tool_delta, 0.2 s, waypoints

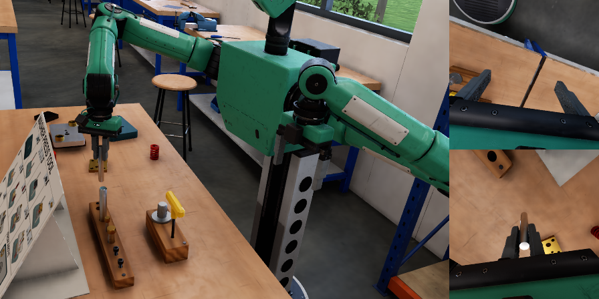R -297 588 1102, 0 100 0, -100 0 9, 15. L 206 421 807, 0 100 0, 58 0 -81, 110. Base. Camera 1592, 5 43 90, 99 -11 0

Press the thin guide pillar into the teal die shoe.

R478505494500500500485 L500500500500500500500 B500500500
